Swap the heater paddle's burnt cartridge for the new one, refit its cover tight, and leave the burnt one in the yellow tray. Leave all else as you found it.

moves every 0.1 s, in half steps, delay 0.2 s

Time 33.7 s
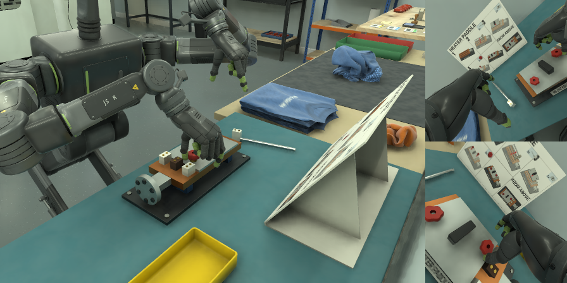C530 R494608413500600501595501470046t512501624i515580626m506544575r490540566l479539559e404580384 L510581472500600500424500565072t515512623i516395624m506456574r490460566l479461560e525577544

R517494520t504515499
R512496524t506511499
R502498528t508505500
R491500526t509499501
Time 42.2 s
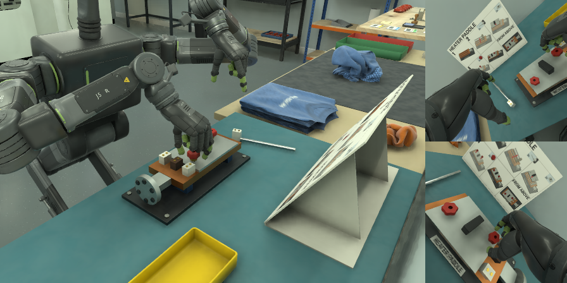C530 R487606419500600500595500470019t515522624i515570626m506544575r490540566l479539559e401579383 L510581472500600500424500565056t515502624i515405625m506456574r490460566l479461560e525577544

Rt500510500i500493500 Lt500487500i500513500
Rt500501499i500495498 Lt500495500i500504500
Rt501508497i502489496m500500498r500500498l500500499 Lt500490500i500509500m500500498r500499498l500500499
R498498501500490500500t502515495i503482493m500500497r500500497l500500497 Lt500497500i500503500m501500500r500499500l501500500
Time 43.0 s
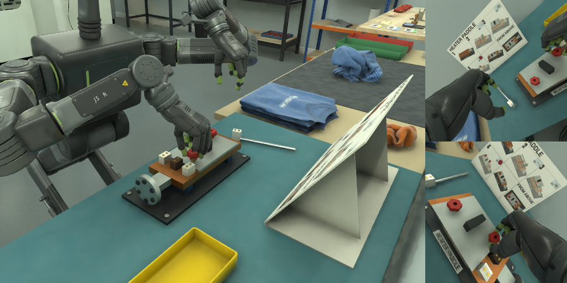C530 R488606419499600500600501492012t515527624i515564625m506544572r490540563l479539557e398581382 L510581472500600500424500565031t515486624i515422625m506457574r490459566l479461560e525577543

R496476501502466499500m500500497r500500497l500500498 L461530430500514500500e497462475
R492464496502492499500m500500497l500500498 L456536419500518500500t501500500e494464460
R485456486499506498500 L457536418499518498500e493480449
R473462468500514500500m500500497r500501498l500501498 L465538429499514498500e494502446
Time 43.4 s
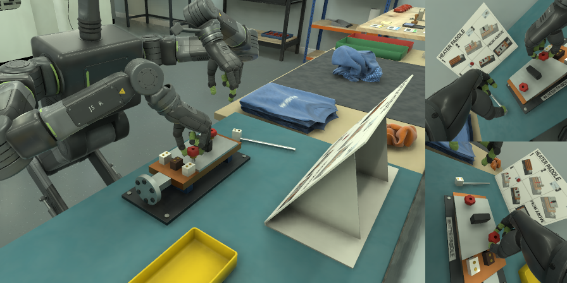C530 R487603419499600500598501518012t515527624i515564625m506544568r490540559l479540554e397581381 L503587458500600501431500572033t515486624i515421625m506456574r490459566l479461560e525569538

R454476442500526500500 L479540456498508501500e497518468
R438488421500536500500 L492536481498504501500
R432492416500538500500m500501497r500501499l500501499 L496518498
R432494416500538500500
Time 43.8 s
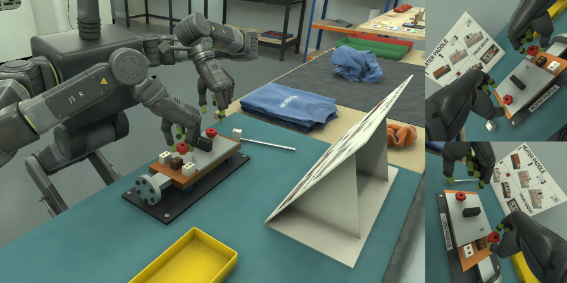C530 R479597407500600500600500501012t515527624i515564625m506544565r490541558l478541552e387578379 L498595448500600500436500577033t515486624i515421625m506456574r490459566l479461560e524571530

R432494420500538500500
R431498422500538500500r499501499e423494498
R434502419498538501500
R442512424498534501500
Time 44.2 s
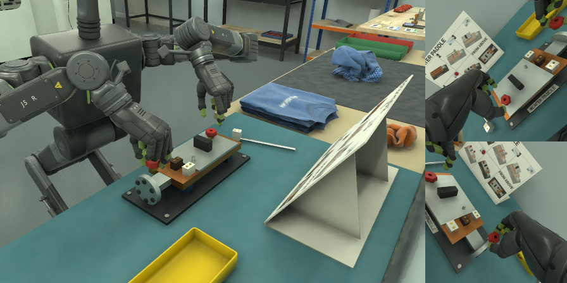C530 R462597388500600501595500470013t515527624i515564625m506545562r490542557l478542552e370578377 L498596448500600500436500577033t515486624i515421625m506456574r490459566l479461560e524572531

R457536442501526502500
R475564464500516500500
R490588485498508501500
R499592498
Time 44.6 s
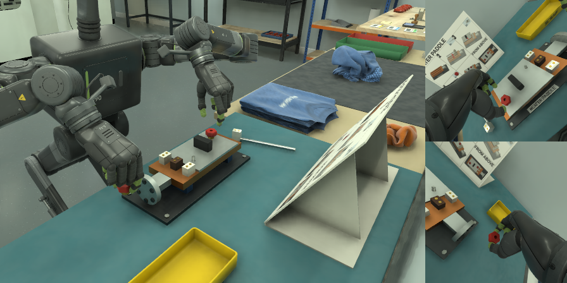C530 R455605377500600501589500455013t515527624i515564625m506545562r490542556l478542551e358581378 L498596448500600500436500577033t515486624i515421625m506456574r490459566l479461560e524572530

R500574503
R498552501
R497532500
R498520501
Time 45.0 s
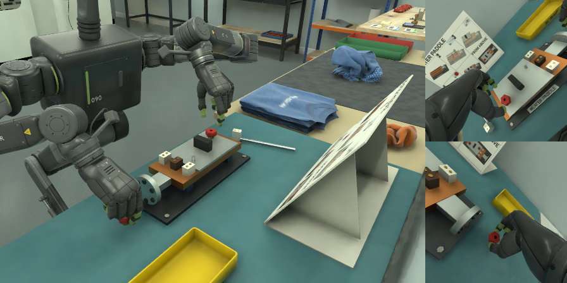C530 R454622376500600500589500454013t515527624i515564625m506545562r490542556l478542551e355587379 L498596448500600500436500577033t515486624i515421625m506456574r490459566l479461560e524572530

R500512503
R500508503
R500504503e500494500
hold
